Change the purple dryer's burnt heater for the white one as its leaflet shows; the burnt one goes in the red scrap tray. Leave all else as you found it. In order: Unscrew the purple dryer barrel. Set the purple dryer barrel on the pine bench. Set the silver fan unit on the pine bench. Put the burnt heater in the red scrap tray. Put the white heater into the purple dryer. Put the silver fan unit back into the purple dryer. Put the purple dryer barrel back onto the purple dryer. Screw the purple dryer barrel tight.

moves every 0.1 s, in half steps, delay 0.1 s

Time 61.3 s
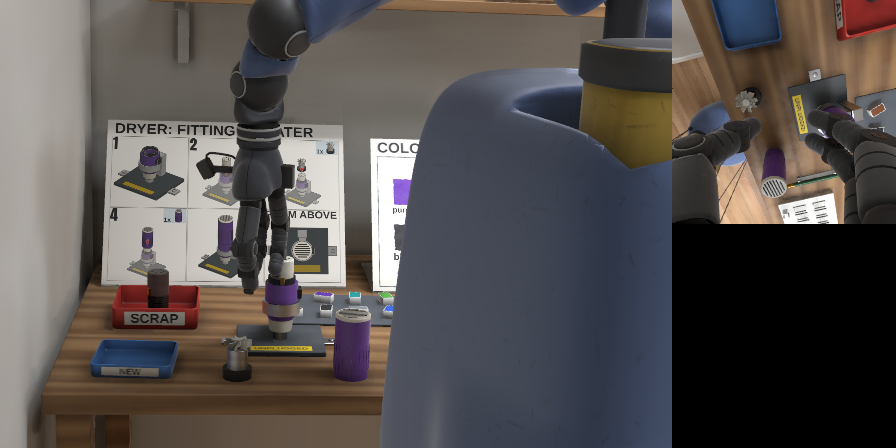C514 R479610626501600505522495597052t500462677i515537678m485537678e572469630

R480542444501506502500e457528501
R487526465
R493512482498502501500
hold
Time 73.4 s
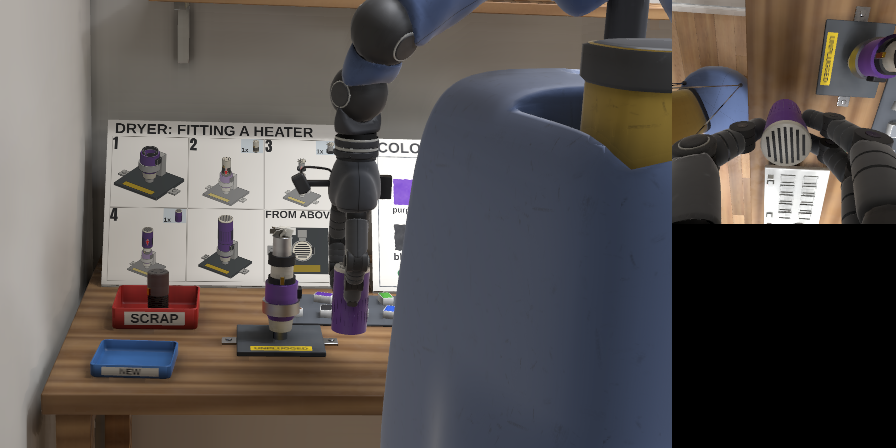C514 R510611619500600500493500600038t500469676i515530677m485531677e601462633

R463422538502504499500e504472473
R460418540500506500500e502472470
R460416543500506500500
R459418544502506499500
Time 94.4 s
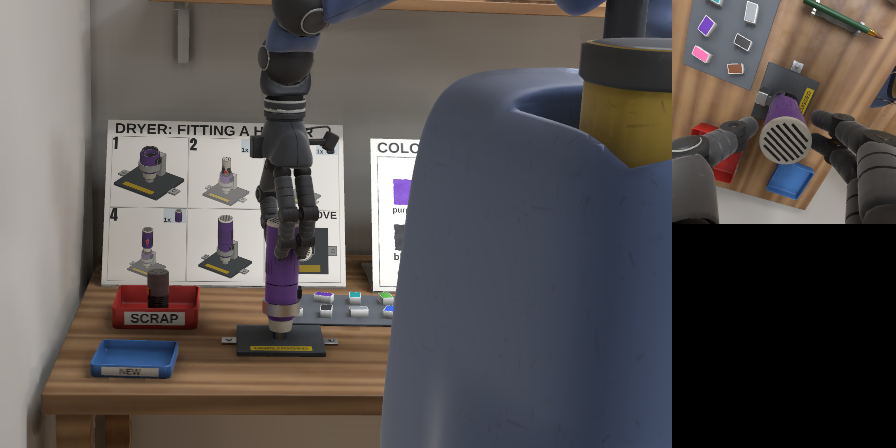C514 R486604647500600500546500411060t500458677i515540678m485540678e589474641

R500498497500400500500
R499498496500400500500e486470467
R497498497500396500500
R500496497500394500500
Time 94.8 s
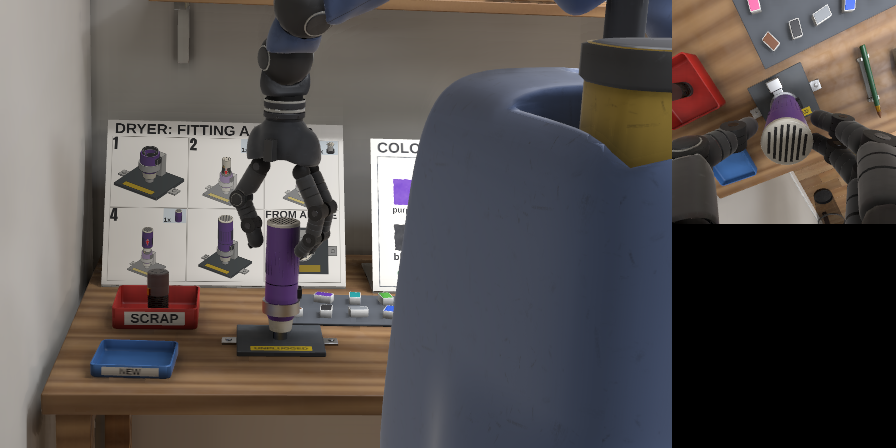C514 R486604647500600500591500458060t500458677i515540678m485540678e586467634

R500496497498396501500e487472465
R499498496500398503500
R499498496501402502500t500503500i500498500m500497500
R500498497500420500500t500511500i500489500m500489500e492494491
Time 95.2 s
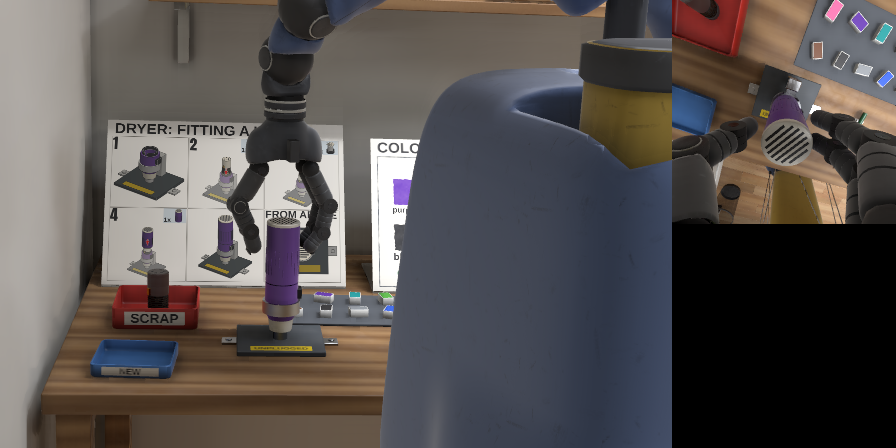C514 R486604647500600500590500543060t500458677i515540678m485540678e583461626

R499498498500442500500t500512500i500488500m500488500e500508510
R499498498500466500500t500506498i500496499m500496499
Rt500513496i500491497m500490497
R497498497500498500500t500520493i500486496m500485496
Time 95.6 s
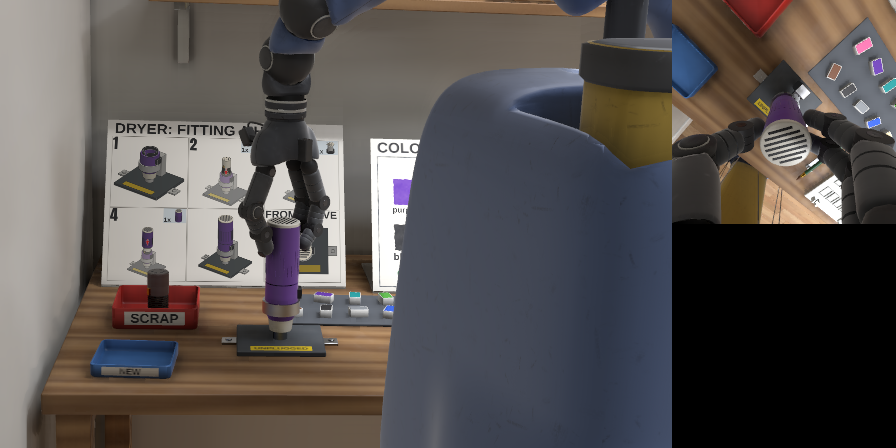C514 R486604647500600500569500572042t500467677i515531678m485532678e582459624

Rt500524492i500482495m500481495
Rt500523491i500482495m500480494
Rt500525491i500481495m500479494
R499496498500502500500m500480494
R499496498500516500500t500524492i500482495
R499496498500534500500
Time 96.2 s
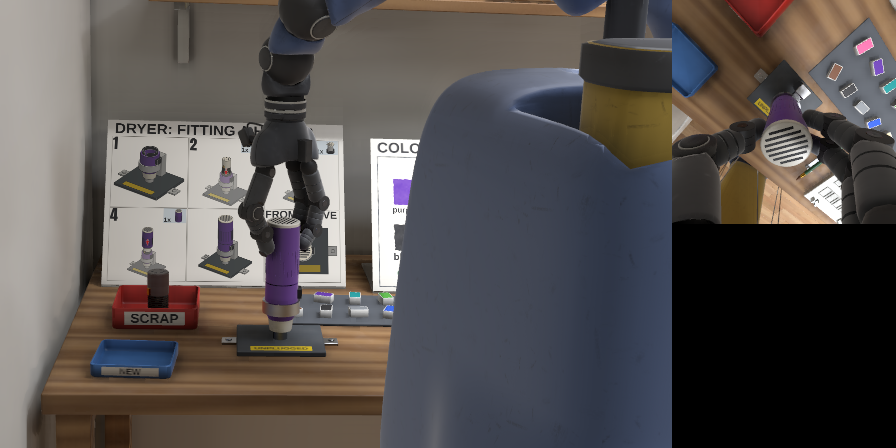C514 R486604647500600500569500573039t500469676i515530677m485531677e582460624

R499496498500560500500
R499496498500584500500t500523492i500483495m500481495
R499496498500596500500t500522493
R499496498500600500500i500484496m500482495e511532535
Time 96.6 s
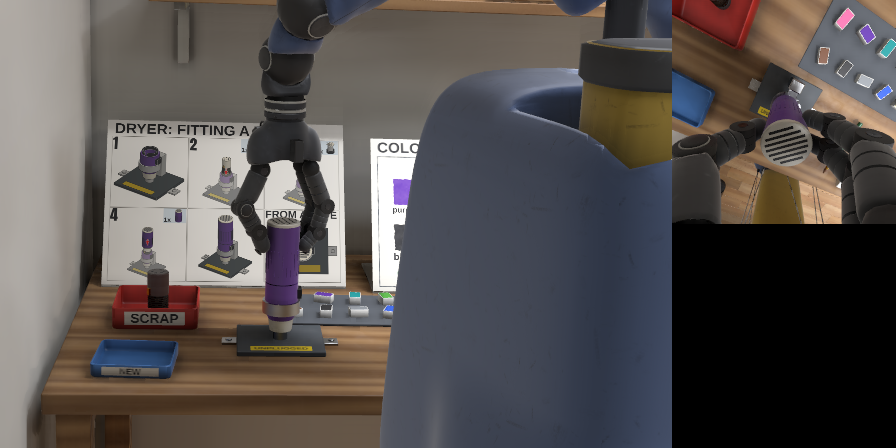C514 R486604647500600500592500538039t500469676i515530677m485531677e585464630

R499496498502604499500t500521493
R500496497502604499500
R500498497500604500500
R500498497500602500500t500520494i500485496m500484496e509534534
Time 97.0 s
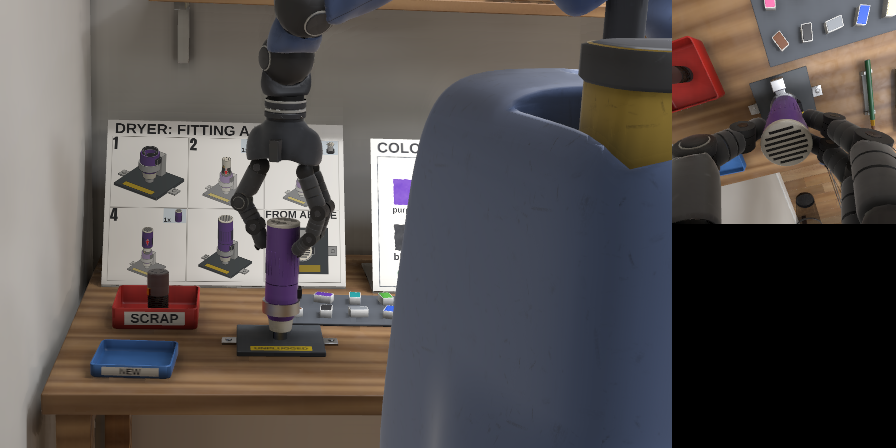C514 R486604647500600500593500464039t500469676i515530678m485531678e588470637

R500496497500602500500
R499498496500600500500t500519494i500486496
R499498496499598498500m500485496e504534527
R499498496499598498500
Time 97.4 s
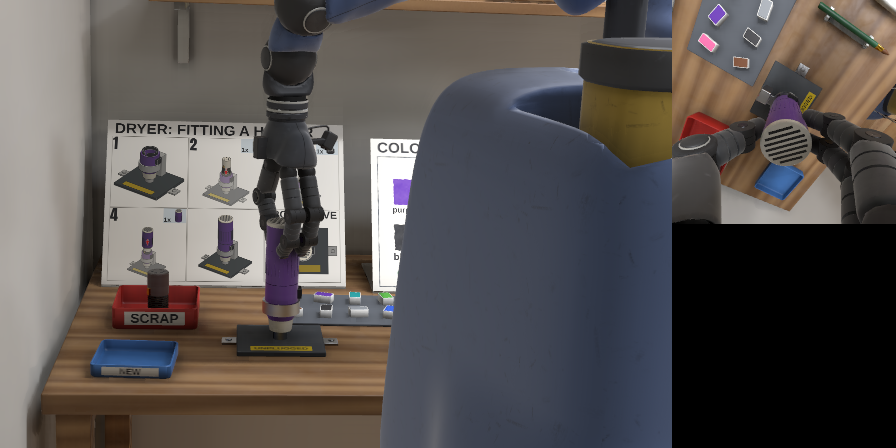C514 R487604648500600500542500409039t500469676i515530678m485531678e591478644

R499498496502598499500t500518494i500487496
R501498494500598500500m500486496e503534523
R498498494500600500500
R498498494500600500500i500488497
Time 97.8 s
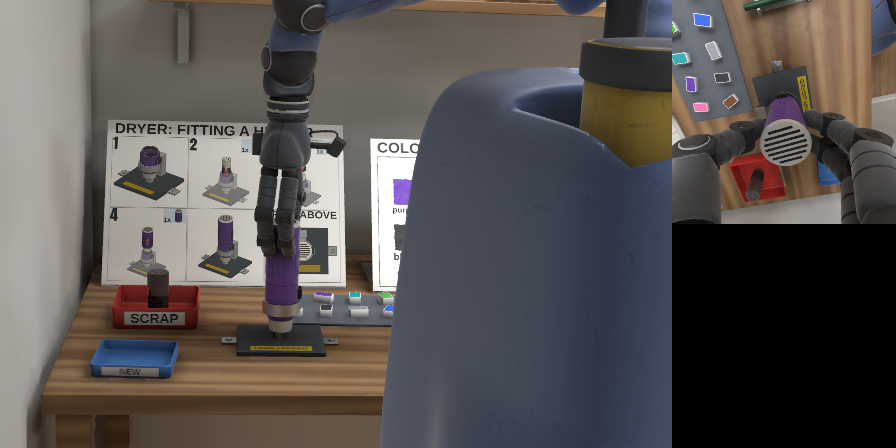C514 R487604647500600500471500404039t500468676i515530677m485530678e592484649

R498498494499598498500e502532522
R498498494499598498500
R498498494500598500500e501530517
R498498494500598500500
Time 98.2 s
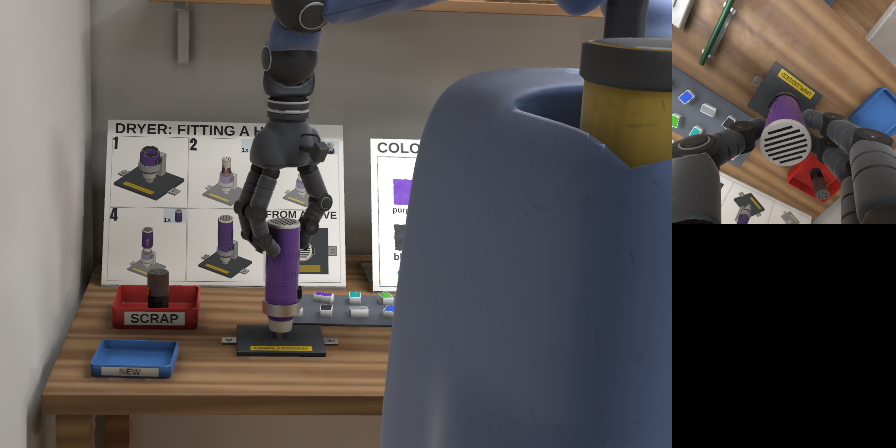C514 R487604647500600500414500449039t500468676i515529677m485530678e592491654

R498498494500598500500
R496498495500598500500e498528517
R496498495500590500500e499514508
R496498495500572500500e496486493
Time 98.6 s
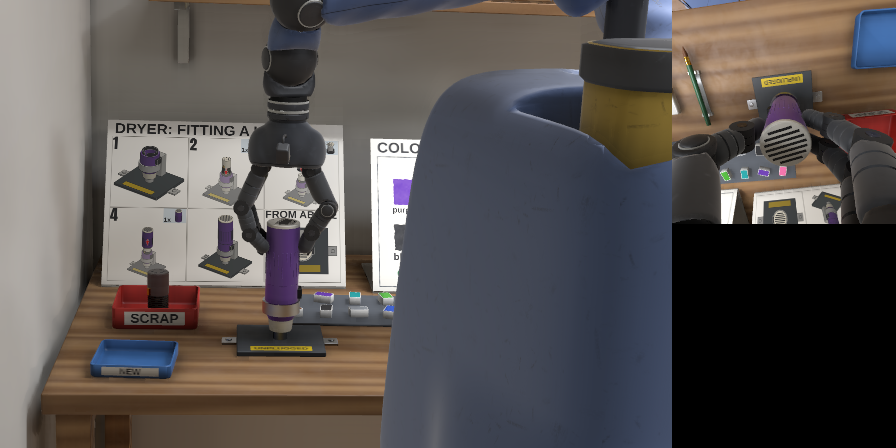C514 R487604647500600500402500520039t500468676i515529677m485530678e593497657

R496498495500550500500e498470481
R499496498500526500500
hold
Ri500492498m500484496
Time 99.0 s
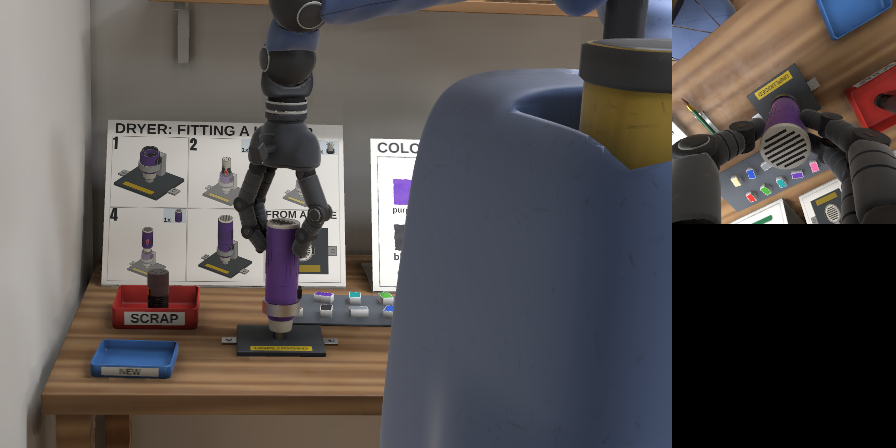C514 R486604646500600500415500553038t500468676i515527677m485532678e592493655

hold
Rt500512497i500495499m500489498e499496498
Rt500503500i500499500m500497500e498486491
Rt500499500i500501500m500501500
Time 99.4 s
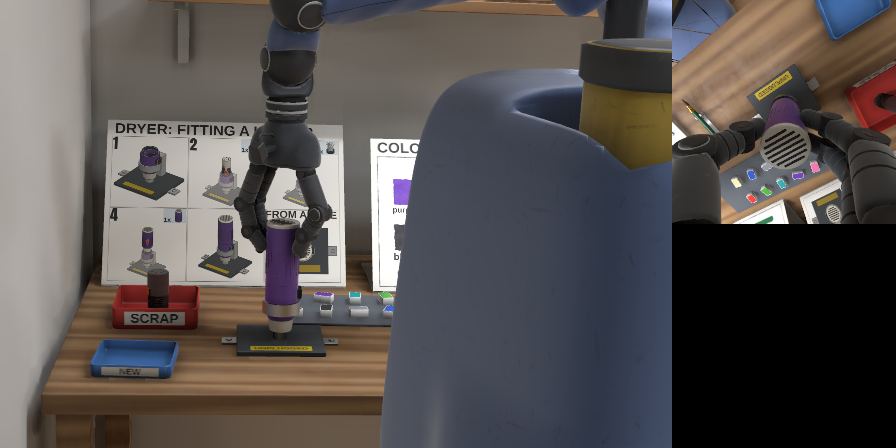C514 R487604646500600500416500554038t500468676i515527677m485532678e593492654

R501496502t500498500i500502500m500502500
Rt500497499i500503499m500503499
Rt500495500i500506500m500505500
R497492497t500486500i500517500m500513500e496486493
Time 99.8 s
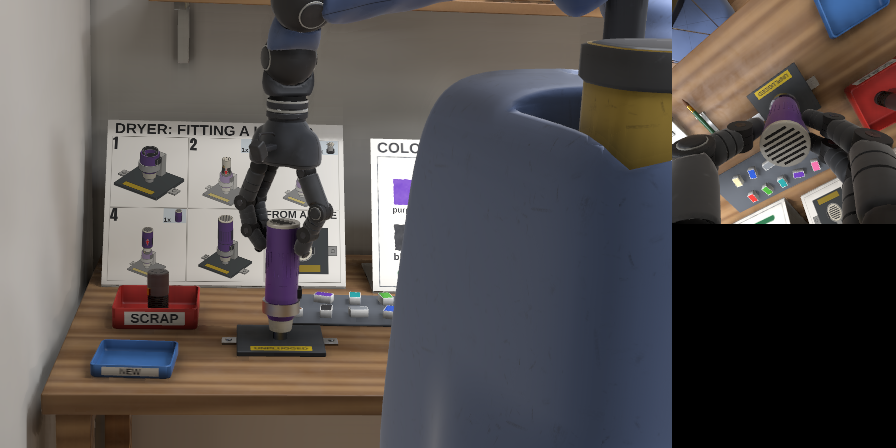C514 R487604647500600500417500555044t500465676i515530678m485534678e593491653

R497474497t500486500i500519500m500513500e499466480
R499450496t500490500i500513500e505460475
R505420493i500505500e514456473
R513398487e524450470
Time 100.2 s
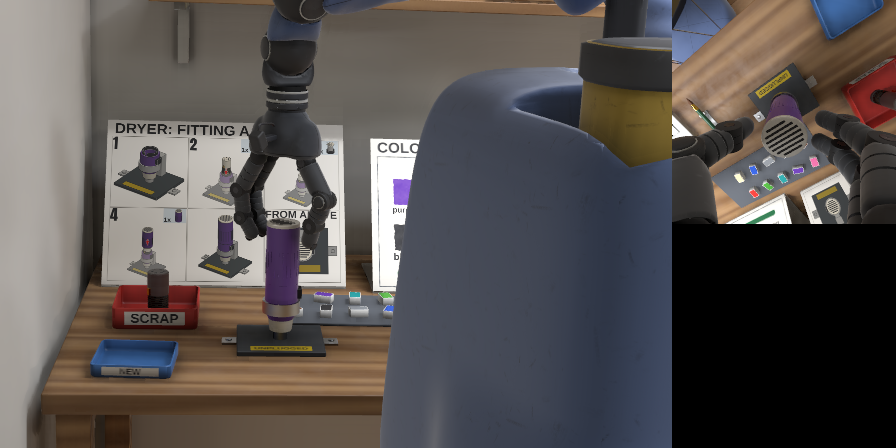C514 R487599646500600500417500555072t500452676i515547678m485546678e593484650

R531398472e541448472
R545416461e548452474
R541440464e540450467
R525464474e523456465
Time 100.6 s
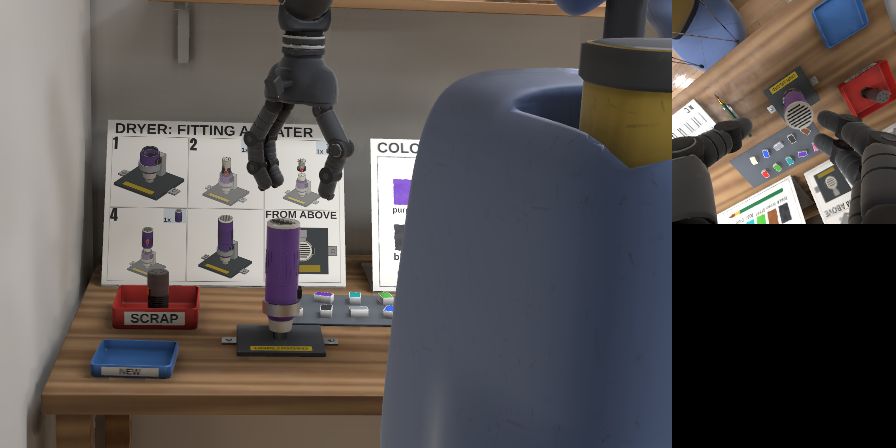C514 R493579642499600500417499555074t500451676i515548678m485548678e602473643

R508484488e508476478
R502494496e501494494
hold
hold
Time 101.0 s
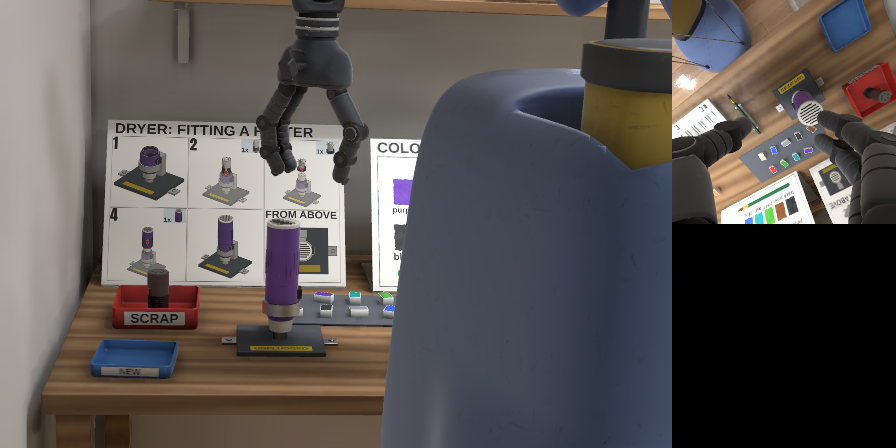C514 R496574639500600500417500555074t500451676i515548678m485548678e605466638

R499498496
hold
hold
R499498496
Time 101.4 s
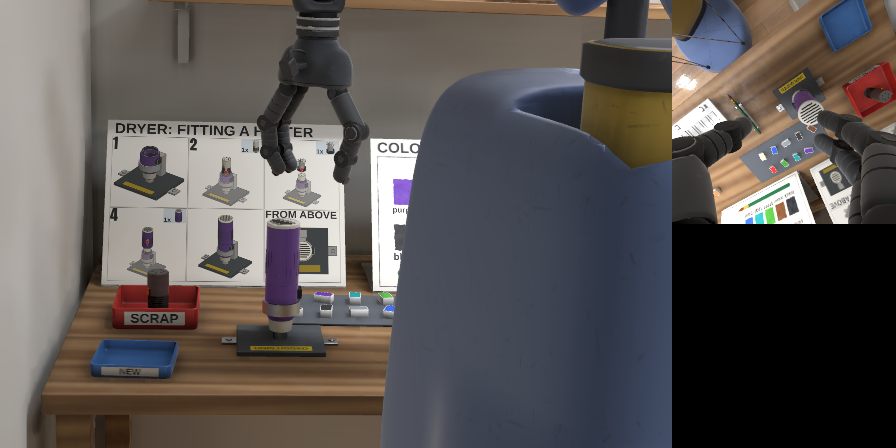C514 R496574639500600500417500555074t500451676i515548678m485548678e605466638

hold
hold
hold
hold
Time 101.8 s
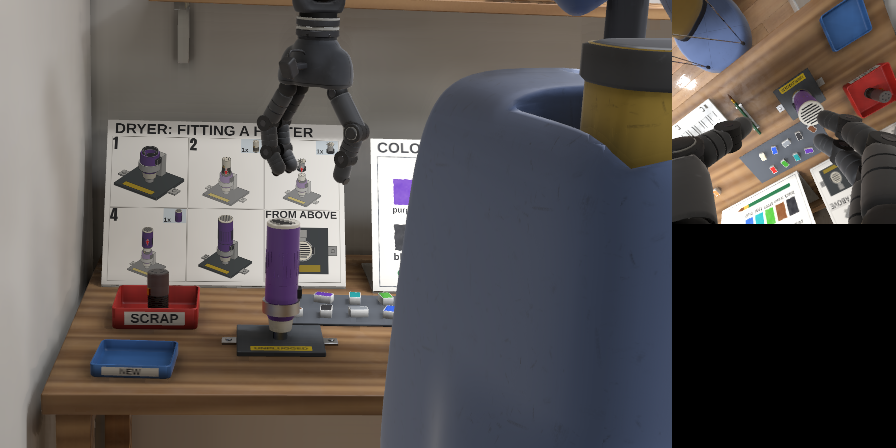C514 R497574638500600500417500555074t500451676i515548678m485548678e606466638

hold
hold
hold
hold
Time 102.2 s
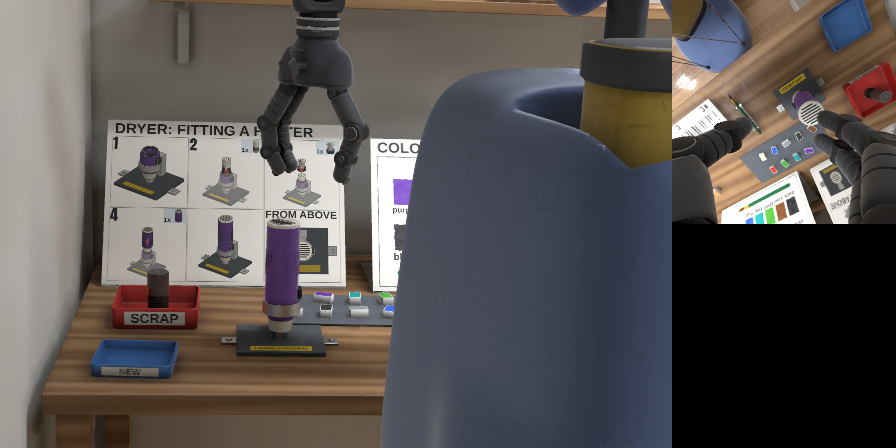C514 R496574638500600500417500555074t500451676i515548678m485548678e606466638

done
